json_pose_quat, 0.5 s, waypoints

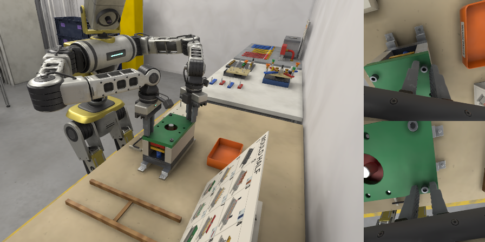R 405 -176 994, 0 0 -100, 13 -99 0, 20. L 488 5 994, 0 0 -100, 92 -38 0, 20. Base. Camera 832 -778 1436, -39 79 -47, 88 47 6
{"right": {"position": [0.405, -0.176, 0.994], "rotation": [0.001, -0.998, -0.065, 0.000], "gripper": 0.020}, "left": {"position": [0.488, 0.005, 0.994], "rotation": [0.000, -0.831, -0.556, 0.001], "gripper": 0.020}, "base": [0.000, 0.000, 0.000]}

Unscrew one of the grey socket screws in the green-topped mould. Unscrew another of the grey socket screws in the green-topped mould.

{"right": {"position": [0.405, -0.176, 0.995], "rotation": [0.001, -0.861, 0.509, 0.000]}, "left": {"rotation": [0.000, -1.000, 0.009, 0.001]}}
